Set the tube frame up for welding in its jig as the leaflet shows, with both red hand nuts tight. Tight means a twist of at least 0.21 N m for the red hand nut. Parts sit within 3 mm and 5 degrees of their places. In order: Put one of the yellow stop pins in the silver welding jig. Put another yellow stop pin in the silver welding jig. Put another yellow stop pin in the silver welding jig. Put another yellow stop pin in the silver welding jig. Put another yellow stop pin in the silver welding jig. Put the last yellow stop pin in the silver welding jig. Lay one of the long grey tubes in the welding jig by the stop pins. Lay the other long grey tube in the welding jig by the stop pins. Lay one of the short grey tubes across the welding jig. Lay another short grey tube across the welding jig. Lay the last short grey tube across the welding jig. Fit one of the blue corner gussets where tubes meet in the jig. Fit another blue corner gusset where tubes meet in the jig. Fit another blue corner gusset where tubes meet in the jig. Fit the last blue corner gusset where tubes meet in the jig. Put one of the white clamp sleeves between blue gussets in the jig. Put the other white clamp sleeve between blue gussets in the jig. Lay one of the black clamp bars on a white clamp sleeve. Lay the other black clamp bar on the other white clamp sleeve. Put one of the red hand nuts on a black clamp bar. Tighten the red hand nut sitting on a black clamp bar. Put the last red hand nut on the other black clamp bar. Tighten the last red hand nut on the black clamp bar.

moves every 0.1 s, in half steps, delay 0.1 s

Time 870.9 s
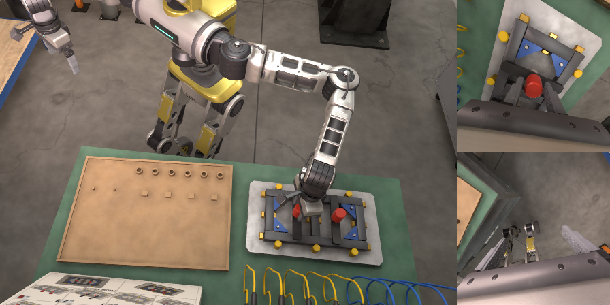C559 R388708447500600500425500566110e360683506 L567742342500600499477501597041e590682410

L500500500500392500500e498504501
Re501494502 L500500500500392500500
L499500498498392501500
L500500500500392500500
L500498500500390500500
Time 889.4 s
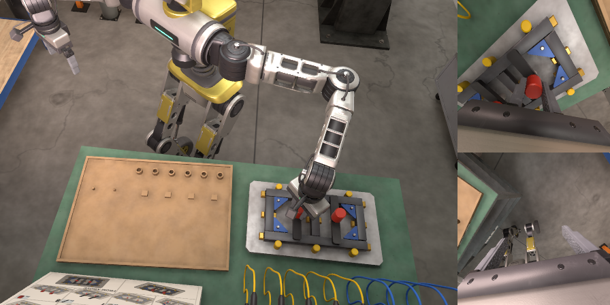C559 R388707446500600500425500566110e360685505 L567742341500600500452500588030e590682410

L503500503497610499500
L503500503497610499500e500504506
L503500503497608499500
L503500503497608499500
Re500502500 L503500501497608499500e502500506
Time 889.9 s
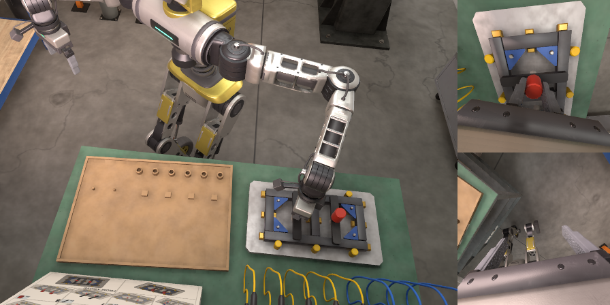C559 R388707446500600500425500566110e360685505 L567742342500600500548500587030e590682410

Re499496504 L503500501497608499500
L503500501498610501500
L502500499498610501500e499500504
L502500499498588501500
L502500499498546501500
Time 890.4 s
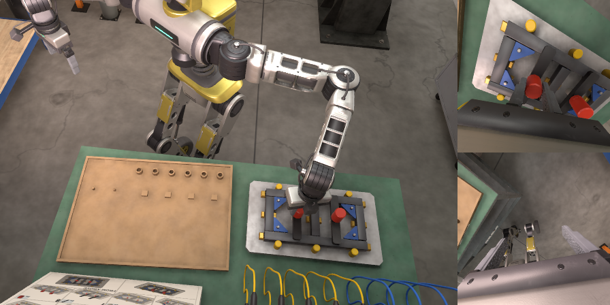C559 R388707447500600500425500566110e360684505 L567742342500600500600500507030e590681410

hold
hold
L500500500498500501515
L500500500498500501511
hold
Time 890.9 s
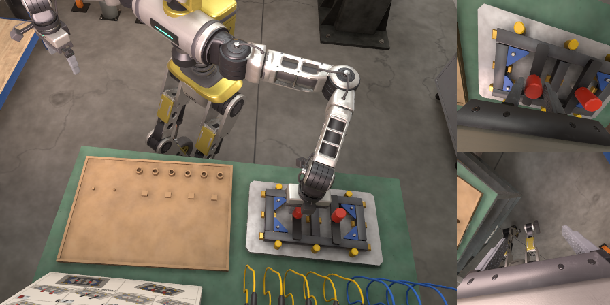C559 R388707447500600500425500566110e360684505 L567742342500600500600500495046e590681410

hold
L500500500500496500500
L500500500500462500500
L500500500500424500500e500502500
L499500498500404500500
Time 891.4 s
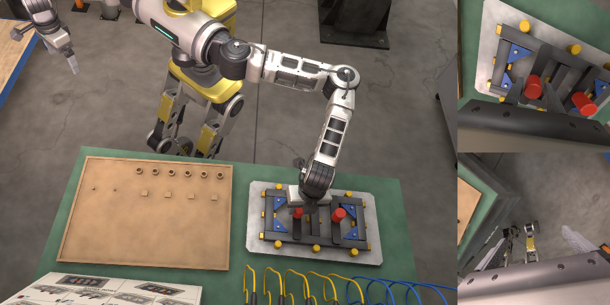C559 R388707447500600500425500566110e360684505 L568742342500600500599500514041e590681410

L499500498500400500500e502504499
L500500500498398501500
Re500502500 L501500502498398501500e501506504
L500498500501400502500
L499500498501400502500
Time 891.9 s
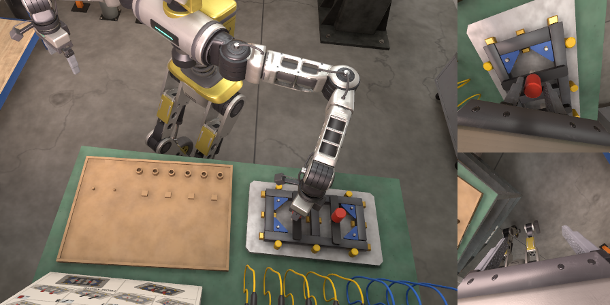C559 R388707447500600500425500566110e360684505 L567742342500600499548501588041e590682410

Re500502500 L500500500500398500500e500502500
L500500500500398500500
L500500500500400500500e501502502
Re501492502 L500500500500400500500
L500500500498398501500e501502502
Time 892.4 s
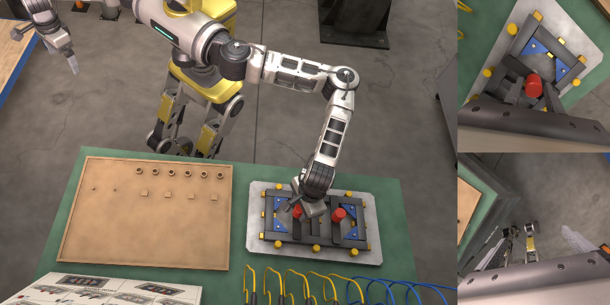C559 R388708447500600500425500566110e360685505 L567742342500600500458500591041e590682410

L500500500498404501500
L500500500500436500500
Le497504499
L500500500500496500500
hold
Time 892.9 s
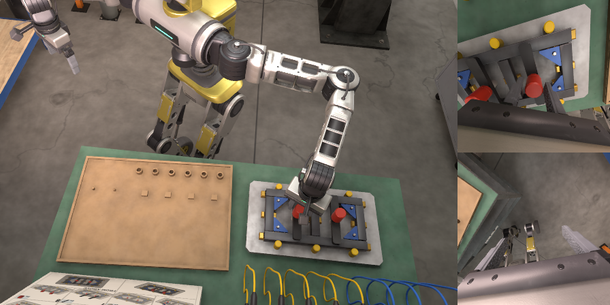C559 R388707447500600500425500566110e360684505 L567742342500600499416501554041e590682410

L501502502
L500500500500500500460
L500500500
hold
hold
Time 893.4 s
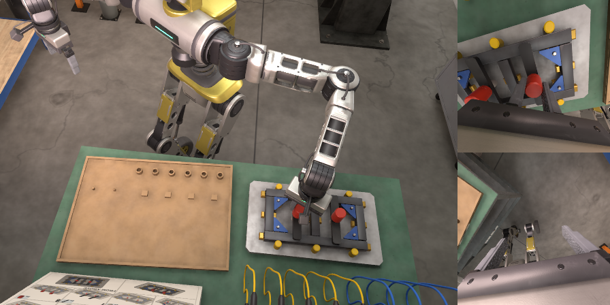C559 R388707447500600500425500566110e360684506 L567742342500600499416501554031e590682410

L500500500500506500500
L500500500500536500500
L500500500500572500500e500500500
L498500501500590500500
L499500503500594500500e500500500
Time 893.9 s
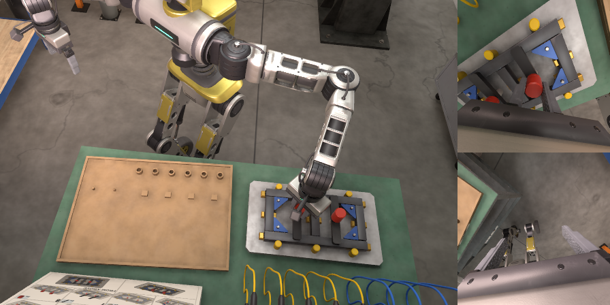C559 R388708447500600500425500566110e360684506 L567742342500600499440501580031e590682410

L499500503500596500500
L499500503499594498500e500500500
L499500503499578498500
L499500503499562498500
L499500503499554498500
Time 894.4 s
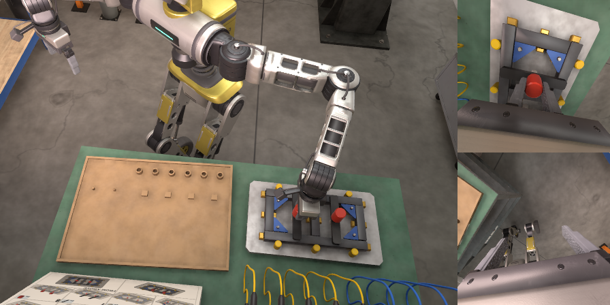C559 R388707446500600500425500566110e360684505 L567742341500600499514501599031e590682410

Re500502500 L499500503499552498500e500504500
L499500503499552498500
L499500504499552498500
L499498504499552498500
L499498504499550498500
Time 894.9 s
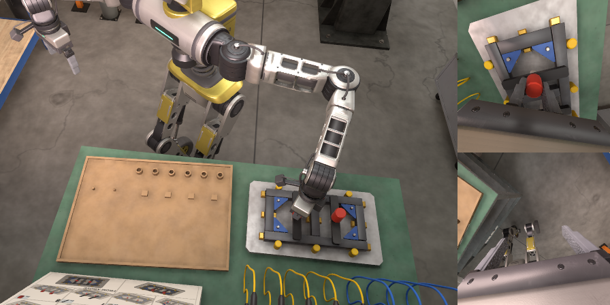C559 R388707446500600500425500566110e360684505 L567742341499600500557501582031e590682410

L499498504499534498500
Re500502500 Le501506502
hold
hold
L501498502500500500500
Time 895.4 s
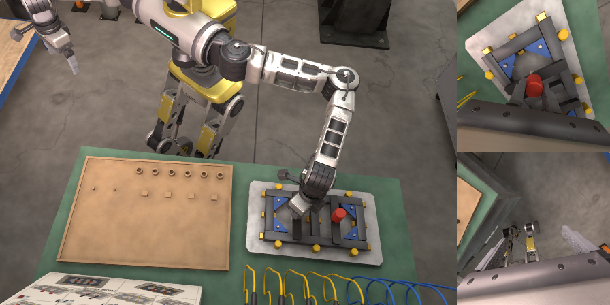C559 R388707447500600500425500566110e360685505 L567742341499600500572501570031e590682410

hold
hold
hold
L501498502500500500515
L501498502500500500511
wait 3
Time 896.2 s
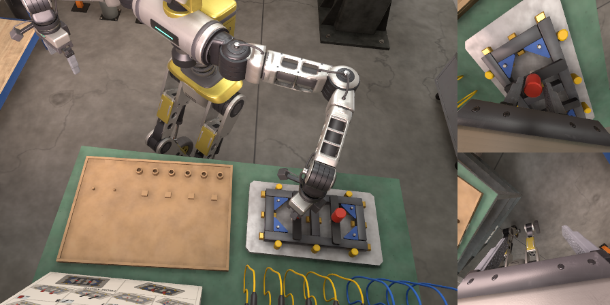C559 R388707447500600500425500566110e360685505 L568742342499600500572501570042e590682410

L500488500499500498500
L501472502499502498512
L495458512
L487452525500500500514
L474450546
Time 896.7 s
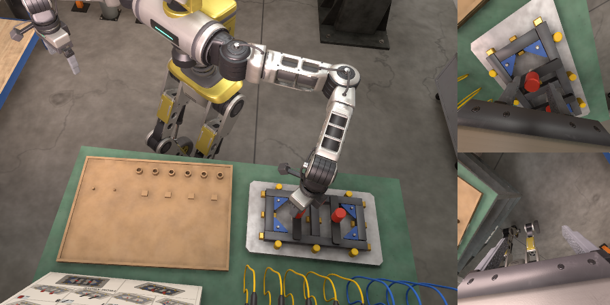C559 R388707447500600500425500566110e360685505 L567735343500600499572500569067e590681411

L461448564500500500517e509504541
L455450577
Re500502500 L454452581500500500518e505484551
L454454581e502472547
Re501494504 L455456579503500501507e500482542
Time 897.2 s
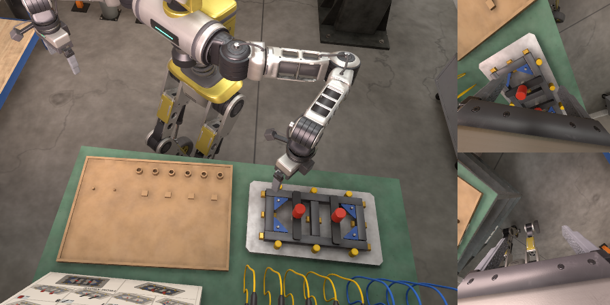C559 R388707447500600500425500566110e360685505 L556722362501600498572500569103e592680422

L463464564e500496527
L474474544e502500520
L485486526e500504508
Le501502502
hold
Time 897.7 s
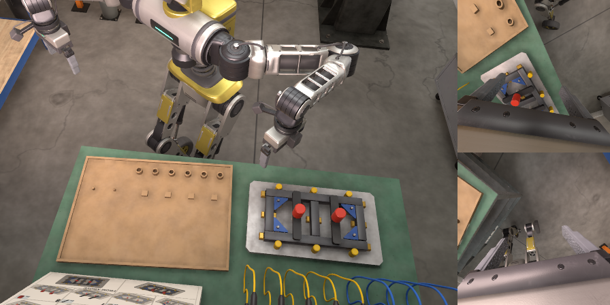C559 R388707447500600500425500566110e360684505 L549715374501600499572500569110e592678429

hold
hold
hold
hold
hold
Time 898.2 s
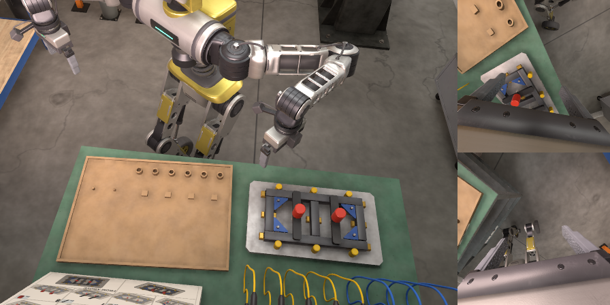C559 R388707447500600500425500566110e360684505 L549715374500600500572500569110e592678429

hold
hold
hold
hold
hold
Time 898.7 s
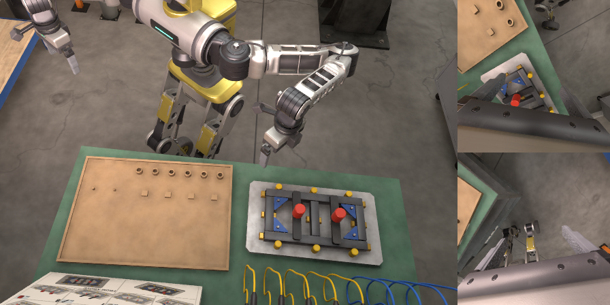C559 R388707447500600500425500566110e360684506 L549715374500600500572500569110e592678429

done
